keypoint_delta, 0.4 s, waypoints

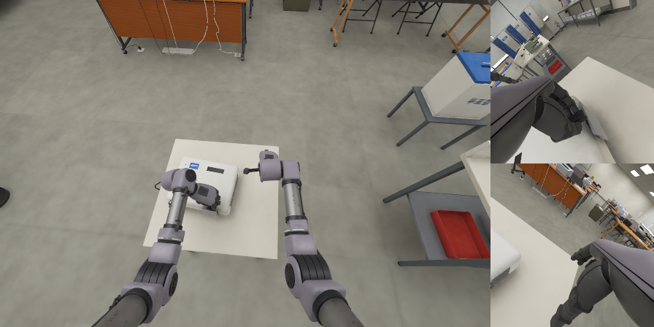R 79 791 394, 1 100 0, 9 0 100, 96, tips 15 -12 123, 26 105 124, 5 106 125, -16 106 122, -40 102 103. L -158 852 240, 0 100 0, -98 0 21, 15, tips 15 -32 124, 22 -62 125, 5 -62 125, -12 -61 122, -31 -62 109. Camera 975, 0 89 46, 100 0 0

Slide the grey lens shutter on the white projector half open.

R500500500 L493500501515500498485500504t501487496i499507498m500503499r500504500l501504500
